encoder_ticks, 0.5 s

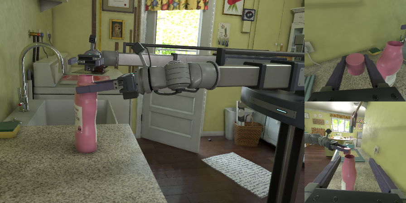R joints 6 183 223 89 -87 90, 893 -21 267, 16 99 -1, 99 -16 0, 80. L joints 12 101 129 69 -34 108, 886 219 222, 92 -34 -20, -35 -94 0, 48. Torso joints 682. Camera 884 905 345, -25 -94 -22, -97 24 6
2117,183,223,3064,1063,3073,80,2183,101,129,2831,1662,3276,48,682

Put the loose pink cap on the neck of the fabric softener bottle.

2117,184,224,3050,1063,3073,80,2183,102,129,2811,1659,3293,38,722
